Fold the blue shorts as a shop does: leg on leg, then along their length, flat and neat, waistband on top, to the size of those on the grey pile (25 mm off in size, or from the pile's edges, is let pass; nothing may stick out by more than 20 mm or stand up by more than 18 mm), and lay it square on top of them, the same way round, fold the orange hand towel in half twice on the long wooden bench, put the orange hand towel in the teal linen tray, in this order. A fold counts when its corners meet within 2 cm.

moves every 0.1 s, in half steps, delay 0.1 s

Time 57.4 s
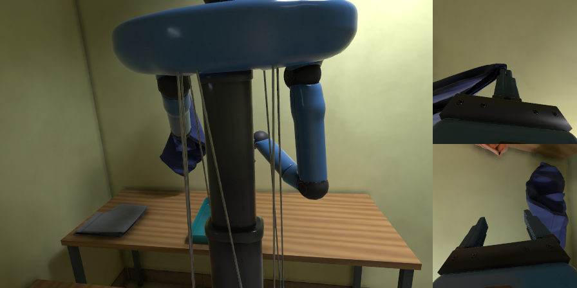C514 R525585580470534589405500468080e575589459 L456483624503514599571430508001e455555564

hold
hold
hold
hold
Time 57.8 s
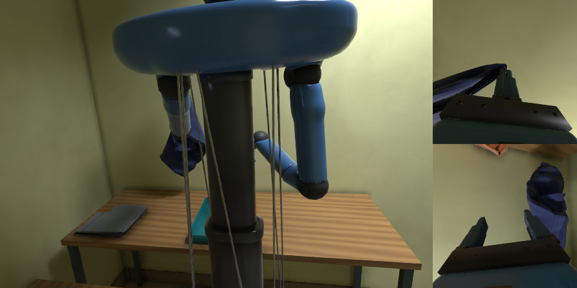C514 R525585580470534589405500468080e575589459 L456483624503514599571430508001e455555564

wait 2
B499498500
B497493500
B494486500
B491480500
B488474500
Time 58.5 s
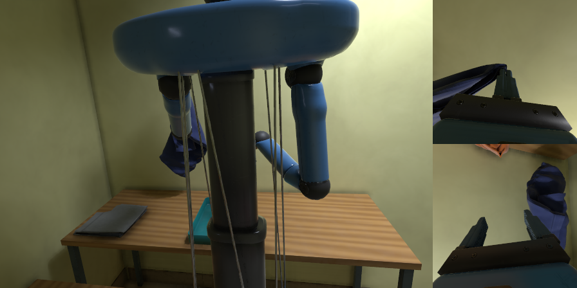C514 R527585579470534589405501468080e578589457 L458484623503514599571430508001e458555562

B485469499
B483464499
B482461500
B481457500
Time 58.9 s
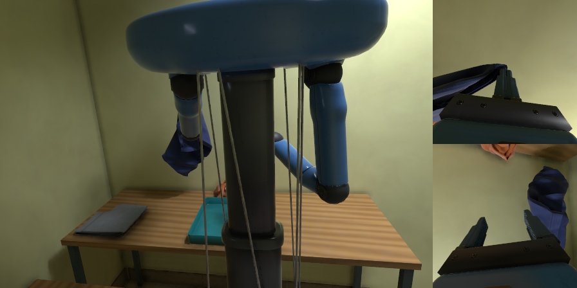C514 R540585570470534589405501468080e589589448 L471484614503514599571430508001e470555554

B480455499
B479453499
B478452500
B478452500
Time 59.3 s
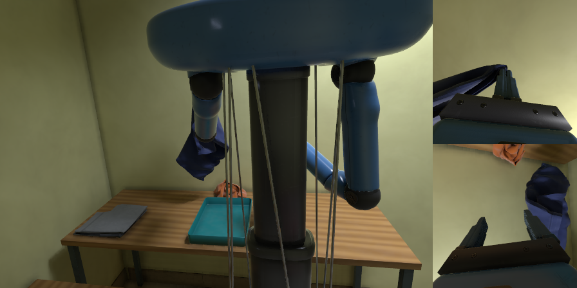C514 R557585557470534589405501468080e607589436 L489484601503514599571430508001e488555541

B478453499
B479454499
B480456500
B482460500
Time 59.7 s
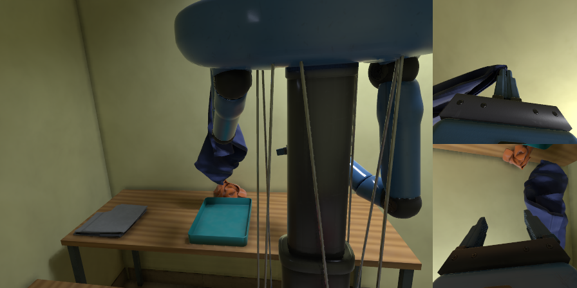C514 R577584543470534589405500468080e626589422 L508483587503514599571430508001e506555528

B484464500
B486468500
B487473499
B490479499
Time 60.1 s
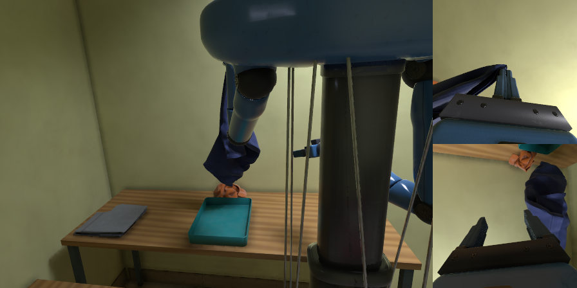C514 R590584534470534589405500468080e640589411 L522483578503514599571430508001e521555517

B493485500
B496491500
hold
hold
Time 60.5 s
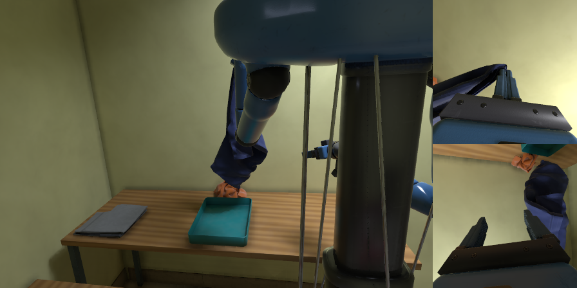C514 R598584528470534589405500468080e647589407 L530483572503514599571430507001e528555513

hold
hold
hold
hold
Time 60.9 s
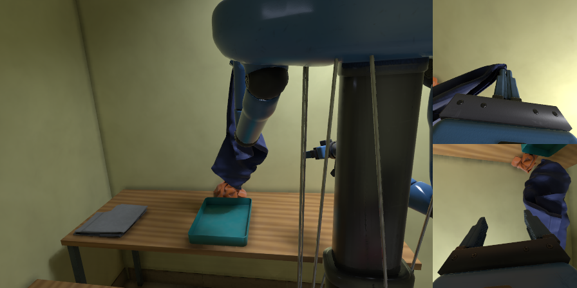C514 R597585529470534589405501468080e647589407 L529484573503514599571430508001e527555513

hold
hold
hold
hold
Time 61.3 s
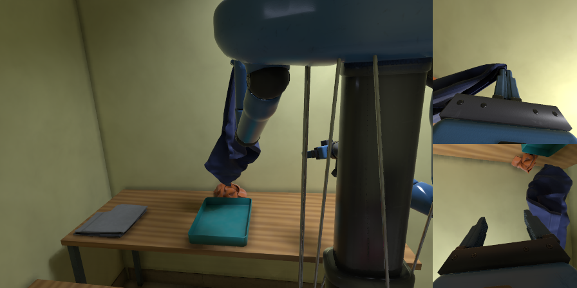C514 R598584528470534589405500468080e647589407 L530483572503514599571430507001e528555513

hold
hold
hold
hold
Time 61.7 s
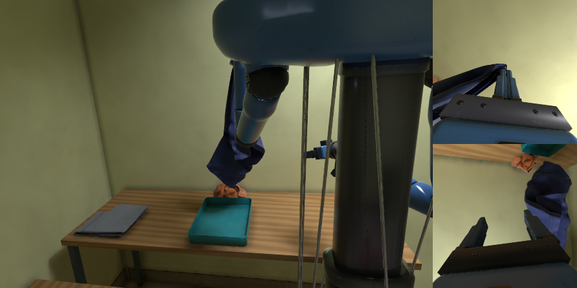C514 R598585528470534589405501468080e647589407 L529484573503514599571430508001e528555513

hold
hold
hold
hold
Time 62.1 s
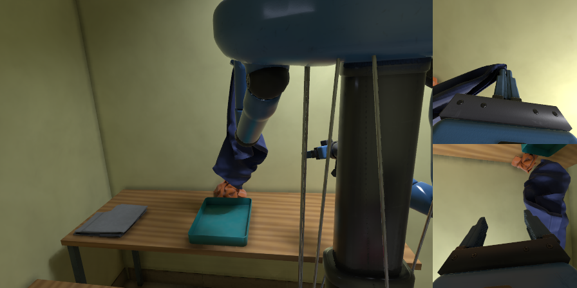C514 R598585528470534589405500468080e647589407 L529483573503514599571430508001e528555513

R501502498 L506502499500500500500
R501504498502502501500 L513508500
R503510500502504501500 L524518501497500500500
R502514501503506500500 L534526502494500501500
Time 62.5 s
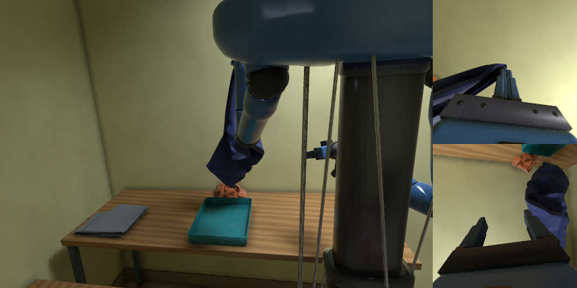C514 R598585528471533590405500469080e647589406 L530485573503514599571430508001e529556512

R503518500503508500500 L542534505493498499500
R503520500504508501500 L546538506493498499500
R503520500504508501500 L548538507493498499500
R506518499504508501500 L549538505493498499500
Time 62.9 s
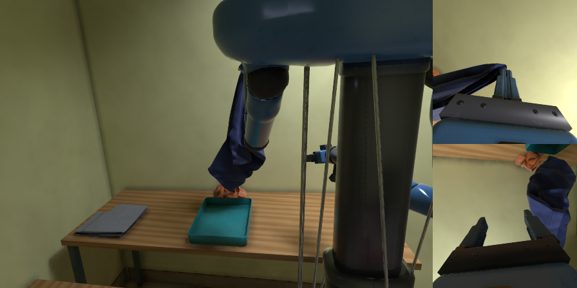C514 R598588529475532591404501473080e648589405 L538491574503519598570430512001e537560509

R506520499504508501500 L549538505493498499500
R503520500504508501500 L548540507493500499500
R503520500504508501500 L549538505493500499500
R502518501504508501500 L550536504491498498500
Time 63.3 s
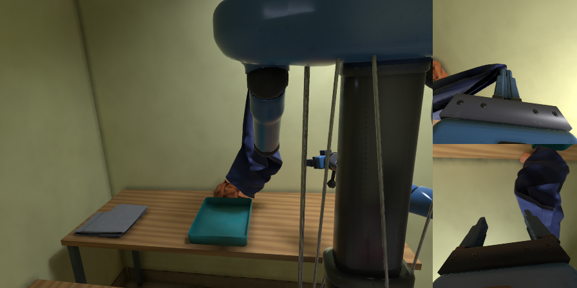C514 R599593529481529594402501480080e649589405 L548500576501525597570430517001e546565504

R504520501504508501500 L551536507491498498500
R504522498504508501500 L549536508493500499500
R504522498503508500500 L549538505493500499500
R503520500503508500500 L548540504493498499500
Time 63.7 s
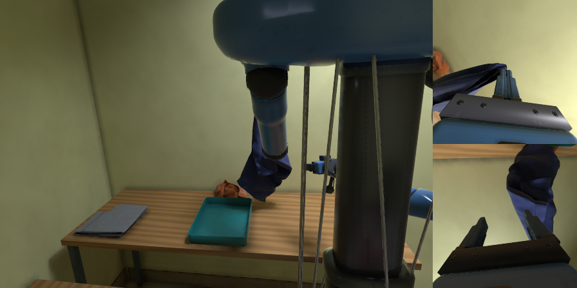C514 R600598529487525596401501486080e650589405 L561510578501532595569431523001e553567499

R503518500504508501500 L546540506493498499500
R501518498504508501500 L548538507493498499500
R503520500504508501500 L548538507492500501500
R504520498504508501500 L549538508493500499500
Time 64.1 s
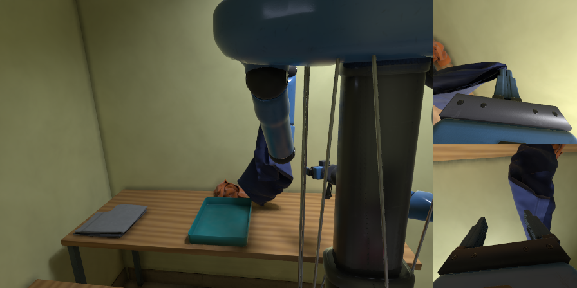C514 R600603529493522597400501493080e650589406 L571519579500538593568432528001e558569495

R504520498503508502500 L549538508493498499500
R504520501503508502500 L549536505493498499500
R503520500503506500500 L543532503493500499500
R501516498503506500500 L534530502493500499500
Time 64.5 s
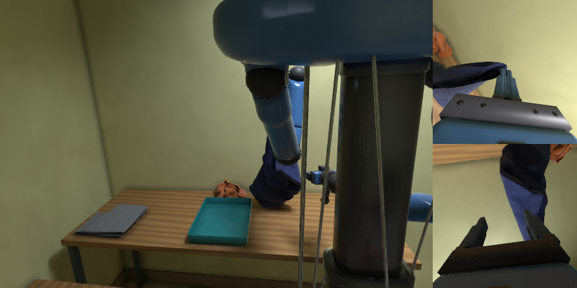C514 R601607529499519598400500499080e650589408 L582528581499543590567434533001e563570491

R501510498 L524520501
R501506498502502501500 L516510500498500499500
L507504498
R500500500 L501500498
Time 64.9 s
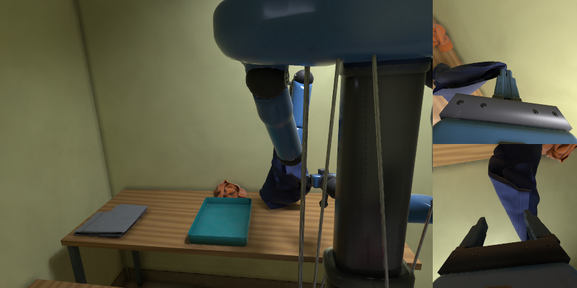C514 R602610529502517598400499502080e649589408 L588533582499547588567434535001e565570490

R500500500
hold
hold
hold
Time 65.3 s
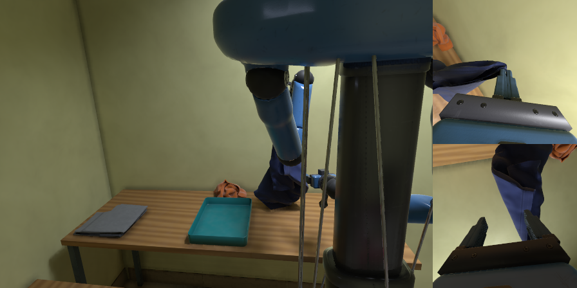C514 R602610529502517598400499502080e649589409 L588533582499547588567434535001e565570490

hold
hold
hold
hold
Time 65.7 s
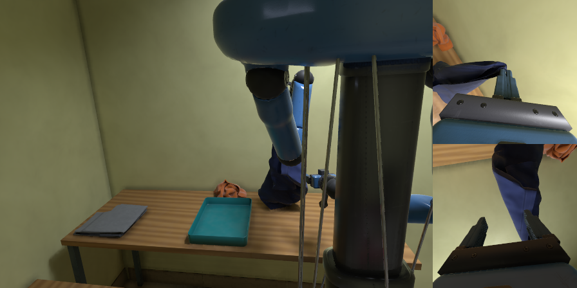C514 R602610529502517598400499502080e649589409 L588533582499547588567434535001e565570490

hold
hold
hold
hold
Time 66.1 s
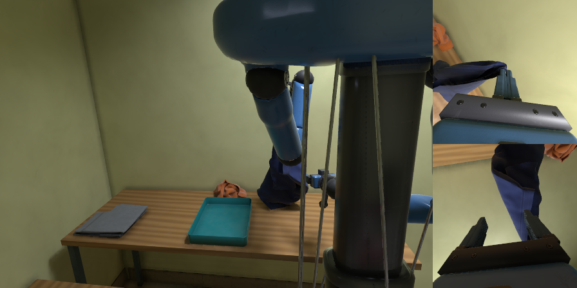C514 R602610529502517598400499502080e649589409 L588533582499547588567434535001e565570490

hold
hold
hold
hold
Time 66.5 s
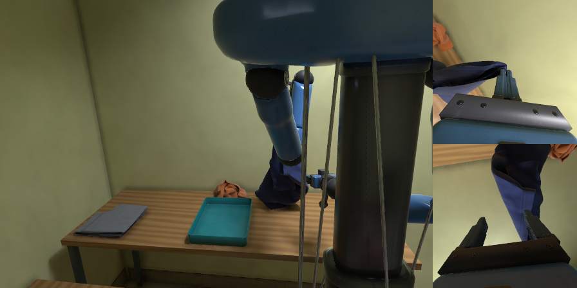C514 R602610529502517598400499502080e649589409 L588533582499547588567434535001e565570490

hold
hold
hold
hold
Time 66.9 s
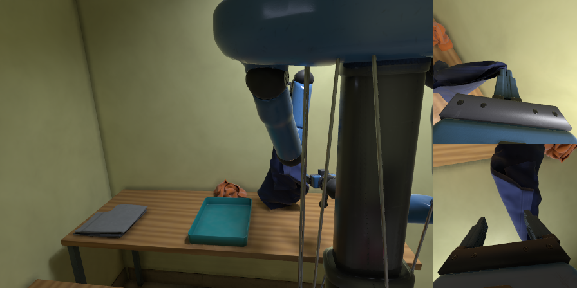C514 R602610529502517598400499502080e649589409 L588533582499547588567434535001e565570490

hold
hold
hold
hold
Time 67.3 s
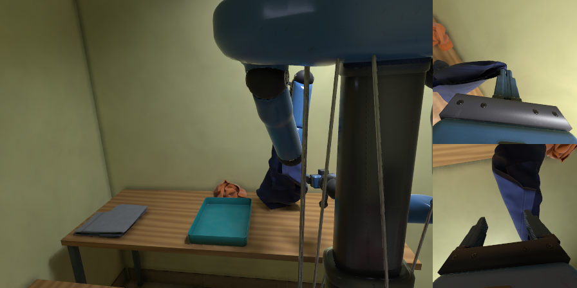C514 R602610529502517598400499502080e649589409 L588533582499547588567434535001e565570490

hold
hold
hold
hold
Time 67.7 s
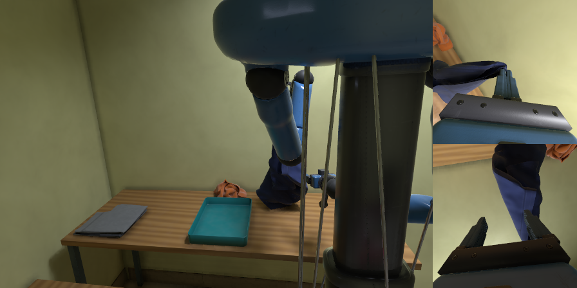C514 R602610529502517598400499502080e649589409 L588533582499547588567434535001e565570490

hold
hold
hold
hold
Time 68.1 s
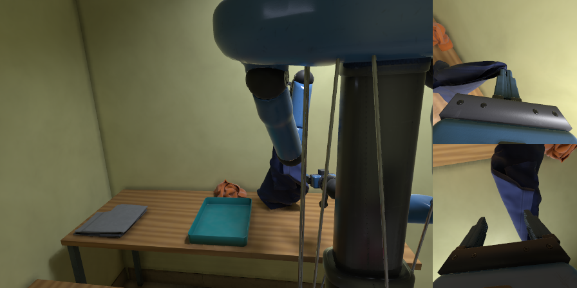C514 R602610529502517598400499502080e649589409 L588533582499547588567434535001e565570490

hold
hold
hold
hold
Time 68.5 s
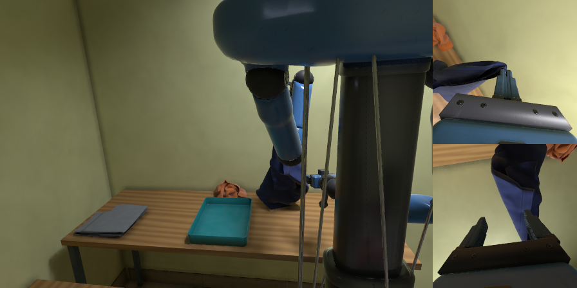C514 R602610529502517598400499502080e649589409 L588533582499547588567434535001e565570490

hold
hold
hold
hold
